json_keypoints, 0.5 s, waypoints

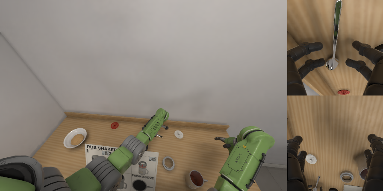R 392 -450 198, 15 -9 -99, -99 -1 -15, 126, tips 18 -74 147, 18 74 147, -18 74 147, -18 -74 147. L 568 -30 44, 5 17 -98, -96 26 0, 55, tips 18 41 143, 18 -30 131, -18 -28 131, -18 30 132. Base. Head 6 41. Camera 118 7 843, 75 8 -66, 11 -99 0
{"right": {"points": [374.2, -439.2, 316.0, 464.1, -448.9, 208.5, 319.5, -450.8, 187.1], "thumb": [18.4, -73.8, 146.7], "index": [18.4, 73.7, 146.7], "middle": [-18.4, 73.6, 146.7], "ring": [-18.4, -73.7, 146.7]}, "left": {"points": [561.6, -50.1, 161.8, 531.6, -20.1, 43.6, 603.5, -39.8, 43.8], "thumb": [18.1, 40.7, 142.8], "index": [18.4, -29.9, 131.5], "middle": [-18.4, -27.6, 130.9], "ring": [-18.4, 29.8, 131.7]}, "base": [0.0, 0.0, 0.000], "head": [0.110, 0.715]}

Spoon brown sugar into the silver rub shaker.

{"right": {"points": [374.1, -439.2, 316.1, 464.0, -448.8, 208.5, 319.5, -450.7, 187.2]}, "left": {"points": [561.8, -49.5, 158.9, 544.3, -22.8, 40.7, 590.8, -35.5, 40.8], "thumb": [18.1, 23.8, 131.1], "index": [18.4, -19.5, 131.0], "middle": [-18.4, -19.3, 130.7], "ring": [-18.4, 19.7, 131.0]}}
